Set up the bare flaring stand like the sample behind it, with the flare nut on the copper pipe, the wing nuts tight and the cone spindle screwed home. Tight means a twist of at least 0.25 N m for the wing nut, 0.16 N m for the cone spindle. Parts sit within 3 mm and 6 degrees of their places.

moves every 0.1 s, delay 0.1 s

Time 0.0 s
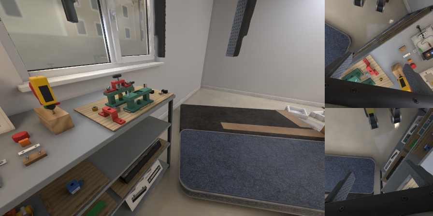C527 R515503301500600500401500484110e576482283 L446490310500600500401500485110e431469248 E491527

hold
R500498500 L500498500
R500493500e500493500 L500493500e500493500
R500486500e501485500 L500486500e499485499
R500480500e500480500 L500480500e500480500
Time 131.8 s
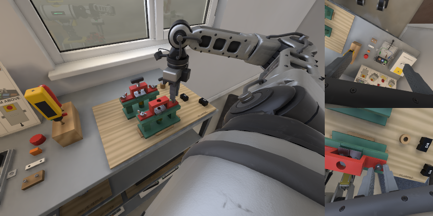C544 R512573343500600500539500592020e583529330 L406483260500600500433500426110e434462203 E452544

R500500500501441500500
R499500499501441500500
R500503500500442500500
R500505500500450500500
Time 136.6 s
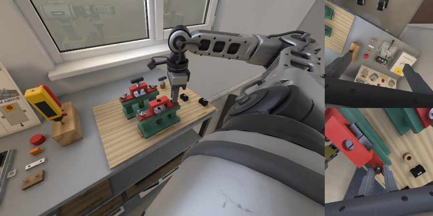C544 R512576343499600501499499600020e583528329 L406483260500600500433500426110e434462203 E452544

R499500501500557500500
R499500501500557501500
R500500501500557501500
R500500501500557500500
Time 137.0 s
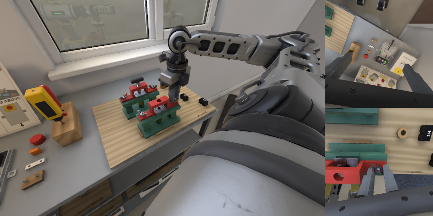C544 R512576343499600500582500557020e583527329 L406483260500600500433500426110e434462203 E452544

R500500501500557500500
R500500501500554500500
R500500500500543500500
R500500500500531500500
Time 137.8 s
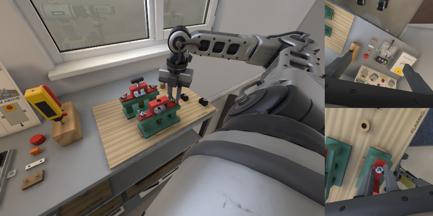C544 R512577343500600501593500462021e583528329 L406483260500600500433500426110e434462203 E452544

hold
R500498500500482500516
R500494500500465500500
R500484500500475500500
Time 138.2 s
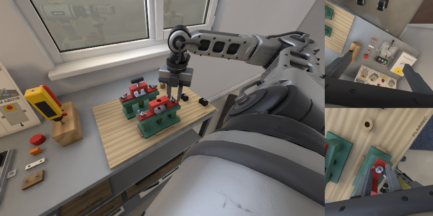C544 R512575343500600501599500488037e583528329 L406483260500600500433500426110e434462203 E452544

R501475503500489500500
R504472521500482500500
R507476538500468500500
R508488546500459500500e486515509
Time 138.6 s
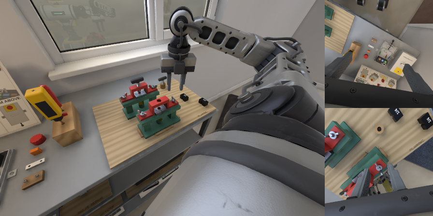C544 R513565349499600500599501513037e581532331 L406483260500600500433500426110e434462203 E452544

R507501548500455499500e488508508
R504508548500453499500e485505509
R500510547501451500500e483503510
R495510546501450500500e479499512
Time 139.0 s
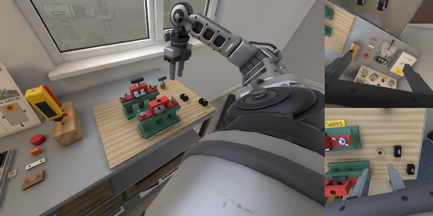C544 R515566372499600499560501580037e572538336 L406484260500600500433500426110e434462203 E452544

R490509546501449500500e473496514
R484509546501449500500e469492515
R479510546501449501500e461489515
R478514545502452500500e457490513
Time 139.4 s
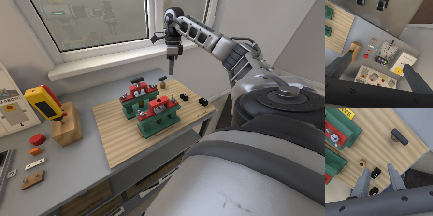C544 R510569389500600498497502600037e562536341 L406483260500600500433500426110e434462203 E452544

R479520541502458500500
R483524532502467500500
R491524517502481500500
R498518506501492500500
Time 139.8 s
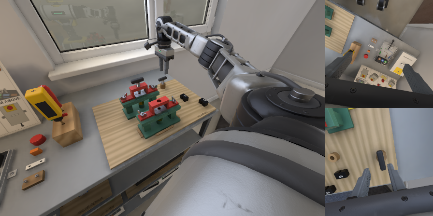C544 R502579405500600499442501581037e541534346 L406484260500600500433500426110e434462203 E452544

R500509502501497500500
hold
hold
hold
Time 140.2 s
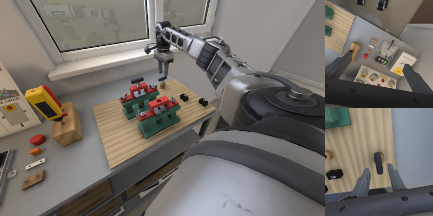C544 R502582405500600499440500580037e541535346 L406484260500600500433500426110e434462203 E452544

R500506500500501500500
R499511499500502500500
R499513499
R500513500501501500500
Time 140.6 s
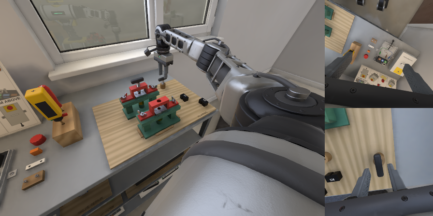C544 R501585405500600499441500581037e541537346 L406484260500600500433500426110e434462203 E452544

R500512500
R500509500
hold
hold
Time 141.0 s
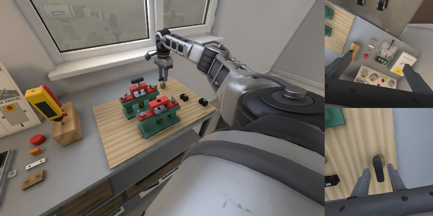C544 R501589405500600500442500581037e542538345 L406484260500600500433500426110e434462203 E452544

hold
R500500500500500500463
hold
hold
hold
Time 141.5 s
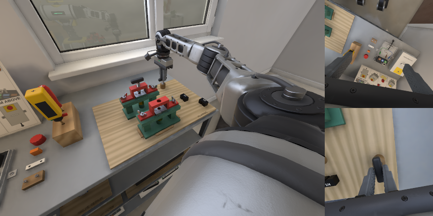C544 R501589405500600500442500581015e542538345 L406484260500600500433500426110e434462203 E452544

R500494500
R500482500
R500465500
R500449499
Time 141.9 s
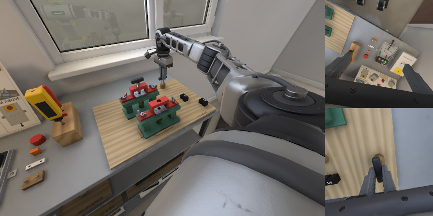C544 R501584405500600500442500581015e542535346 L406484260500600500433500426110e434462203 E452544

R499440495
R498438487499501500500
R497445474e511479497
R496457459500501500500e525483496
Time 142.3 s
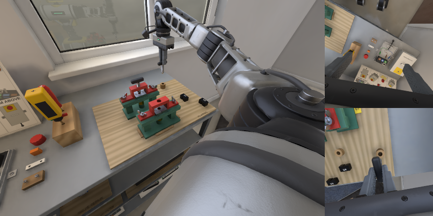C544 R501558401499600500442500582015e543525345 L406484260500600500433500426110e434463203 E452544

R497473447500501500500e536487493
R496490439499502500500
R496500435
R496503435498501500500
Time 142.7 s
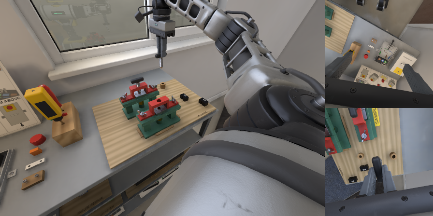C544 R499548377500600501444499583015e557523343 L406483260500600500433500426110e434462203 E452544

R496502435498501500500e518501494
R497502435
R498503439499501500500
R498506445
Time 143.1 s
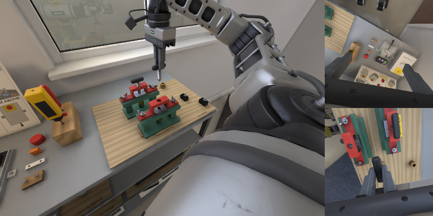C544 R498548349500600501445499583015e563523340 L406483260500600500433500426110e434462203 E452544

R498509458498501500500
R499512474
R500510487
R501505495
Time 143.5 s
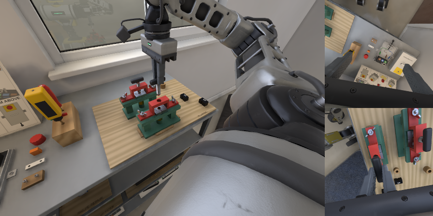C544 R497552334500600500446500584015e564524340 L406483260500600500433500426110e434462203 E452544

R500501499
hold
hold
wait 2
R501501500
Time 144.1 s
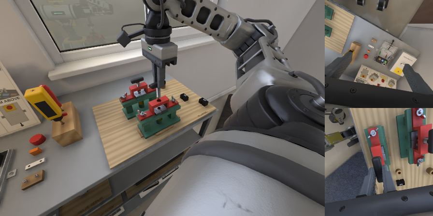C544 R497553333500600500446500584015e564524340 L406483260500600500433500426110e434462203 E452544

R501503500
R501504500
R500505500
R500505500
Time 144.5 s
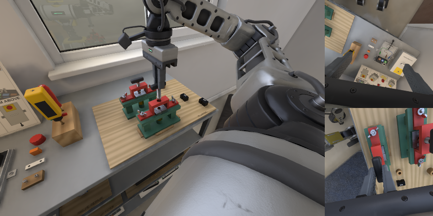C544 R498555333500600500446500584015e565525340 L406483260500600500433500426110e434462203 E452544

R500505500
R501505499
R501505499
R501505500
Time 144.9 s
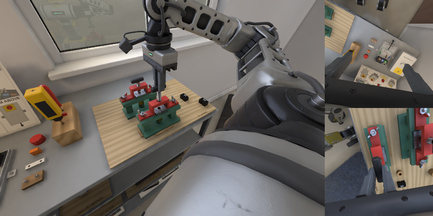C544 R498557333500600500446500584015e566525339 L406483260500600500433500426110e434462203 E452544

R501506500
R501506500
R500506500
R500505500
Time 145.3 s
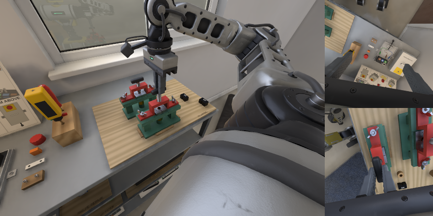C544 R498560333499600500446500584015e567526339 L406483260500600500433500426110e434462203 E452544

R501505500
R501505500
R500505500
R500503500
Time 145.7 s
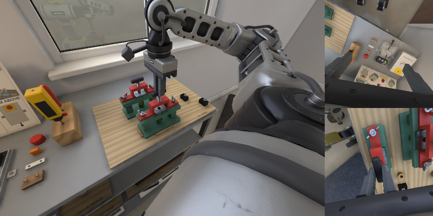C544 R498562333499600500446500584015e567527339 L406483260500600500433500426110e434462203 E452544

R500500500500500500500
hold
hold
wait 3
R500500499500504499500
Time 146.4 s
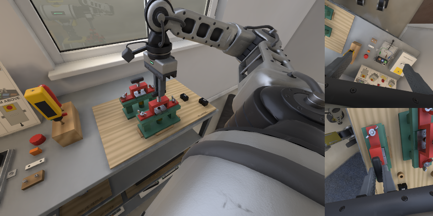C544 R498562333500600500446500584015e567527339 L406483260500600500433500426110e434462203 E452544

R501500498500523499500
R501501497500542499500
R500501497500551499500
R500501497500553499500
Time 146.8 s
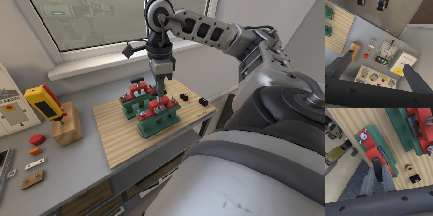C544 R498562333500600500486500599015e567527339 L406483260500600500433500426110e434462203 E452544

R499501497500554499500
R499501497500554499500
R499501497500553499500
R499501497500553499500e498496500
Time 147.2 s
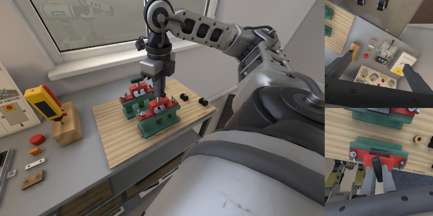C544 R498562332500600500570500571015e567527339 L406483260500600500433500426110e434462203 E452544

R498501498500554499500
R498501498500554499500
R498501498500553499500
R498501499500550499500
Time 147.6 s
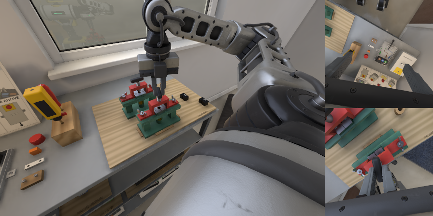C544 R497562332500600501600500498015e566525339 L406483260500600500433500426110e434463203 E452544

R499501499500531499500
R499501499500511499500
hold
hold
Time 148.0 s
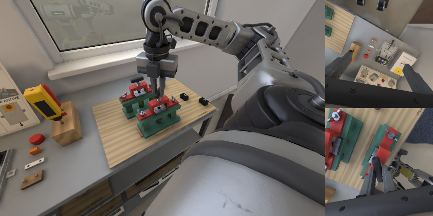C544 R497562332500600500596500471015e566525339 L406483260500600500433500426110e434463203 E452544

R500500500500500500500
hold
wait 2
R499500500500500500515
hold
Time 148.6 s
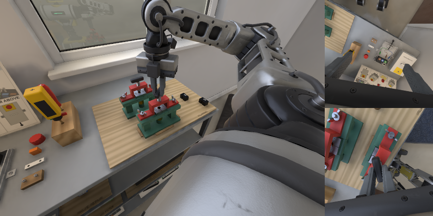C544 R497562332500600500596500470015e566525339 L406483260500600500433500426110e434463203 E452544

R500500500
hold
hold
R501496501500493499500
R502490502500485499500
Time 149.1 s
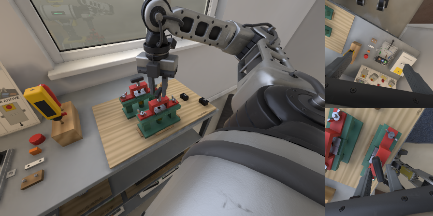C544 R497562332501600500596499472030e566525340 L406483260500600500433500426110e434463203 E452544

R501490502500470500500
R500493500499455500500
R500496500499448499500
R500498501500446499500
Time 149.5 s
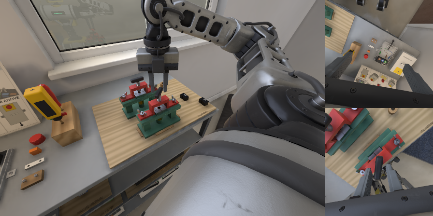C544 R497558332501600500599499515030e565525340 L406483260500600500433500426110e434463203 E452544

R500499500500445500500
R500500500499445500500e501500500
R500500500499446500500
R500501500499446500500
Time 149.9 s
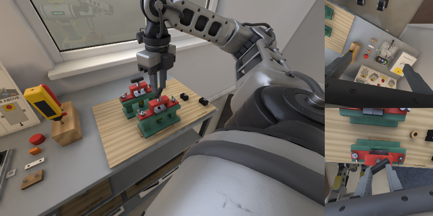C544 R497558333501600500547499588030e565526340 L406483260500600500433500426110e434462203 E452544

R500500500499446500500
R500500500499446500500
R500500500500446500500e500499499
R500500500500445500500
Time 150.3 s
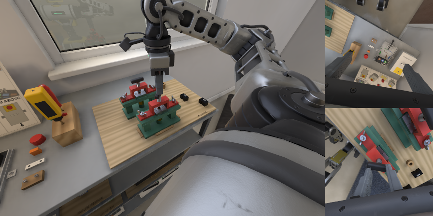C544 R497558333501600500477500597030e564527340 L406483260500600500433500426110e434462203 E452544

R500502500499445500500
R500505500499449500500
R501507500500485500500
R500508499500529500500
